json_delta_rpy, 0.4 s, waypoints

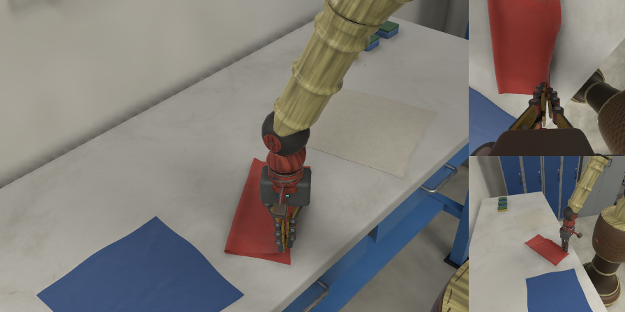R 500 71 45, 2 1 -100, -78 -62 -2, 1. Camera -4 592 868, 60 -49 -63, -68 -73 -8

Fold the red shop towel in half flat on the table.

{"arm": {"position": {"x": -4.0, "y": 11.0, "z": 5.8}, "rotation": {"roll": 0.3, "pitch": 0.0, "yaw": -3.8}}}
